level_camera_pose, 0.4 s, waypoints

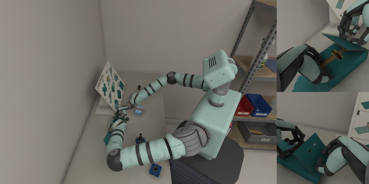R -115 908 821, -19 84 -51, -94 0 34, 5, tips 14 27 91, 15 52 91, 5 37 62. L -142 928 743, 18 93 33, 89 -1 -46, 11, tips 15 -23 88, 15 -57 90, 5 -37 61. Base. Camera 958, 2 62 78, 100 -3 0
R471727455481584449406500534005t500500500i500500500m500500500 L464732436518593533589499454011t500500500i500500500m500500500 B500500500

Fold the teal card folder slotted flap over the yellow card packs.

R470731452481583447406501534004i499500500 L464734436518593533589499455013t499502502i499500501
